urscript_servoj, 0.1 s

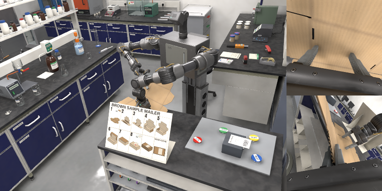R joints 54 72 -118 140 18 -3 -17, 309 -160 979, 36 88 -30, 64 0 77, 7. L joints 91 -6 -115 73 -69 22 -10, 483 -6 908, -24 0 -97, 1 -100 0, 88. Torso joints 793. Base. Camera 1415 1117 1995, -53 -65 -54, -73 68 -9
servoj([0.9430, 1.2557, -2.0546, 2.4456, 0.3112, -0.0541, -0.3031]) # right
rq_move(240) # right
servoj([1.5946, -0.1062, -2.0056, 1.2762, -1.1963, 0.3827, -0.1669]) # left
rq_move(51) # left
set_torso([0.793])
set_base([0.000, 0.000, 0.0000])

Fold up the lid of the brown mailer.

servoj([1.0831, 1.2602, -2.0703, 2.4550, 0.2036, -0.0795, -0.0859]) # right
rq_move(236) # right
servoj([1.5877, -0.1093, -2.0108, 1.2688, -1.1929, 0.3839, -0.1743]) # left
set_base([0.000, 0.000, 0.0001])
